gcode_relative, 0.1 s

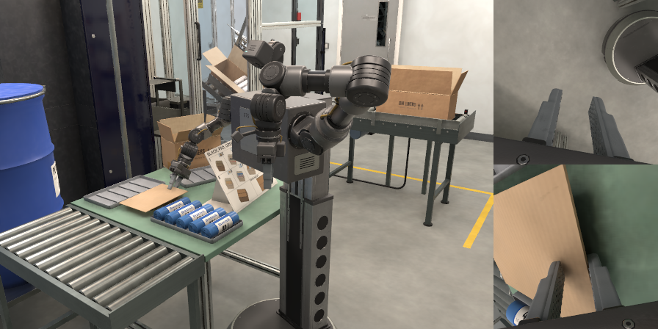R 220 -587 31, 61 20 -77, -73 -25 -64, 26. L 361 366 391, 0 0 -100, -70 -71 0, 30. Base. Camera 1047 1259 826, -54 -78 -32, -82 57 -2

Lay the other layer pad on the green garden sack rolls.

T1 G91 G1 X0.0 Y0.0 Z0.0 A0.0 B0.0 C0.0 S0.4
